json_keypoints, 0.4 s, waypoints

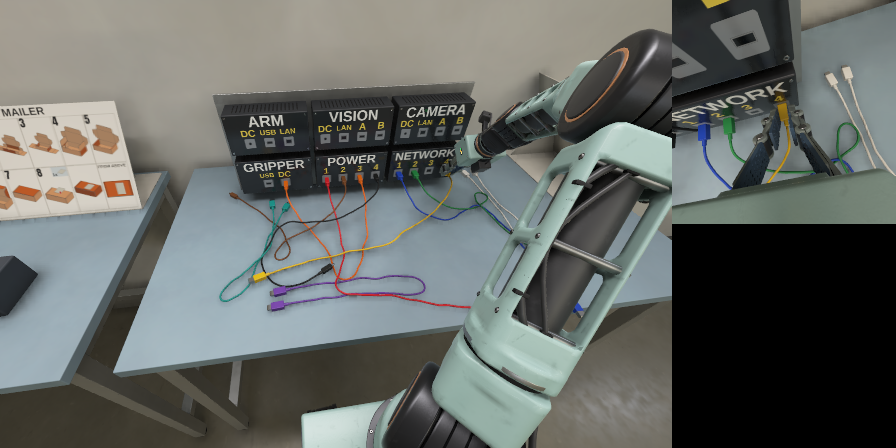R 650 -315 84, 61 0 -79, 0 -100 0, 15. Base. Head -8 45. Camera -1 124 558, 70 -10 -71, -14 -99 0
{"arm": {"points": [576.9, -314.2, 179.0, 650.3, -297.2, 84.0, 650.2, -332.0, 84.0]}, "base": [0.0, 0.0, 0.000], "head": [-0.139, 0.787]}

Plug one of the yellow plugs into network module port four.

{"arm": {"points": [577.9, -313.2, 177.0, 652.4, -291.3, 82.8, 652.2, -336.3, 82.9]}, "base": [-0.1, -0.1, 0.000], "head": [-0.140, 0.789]}
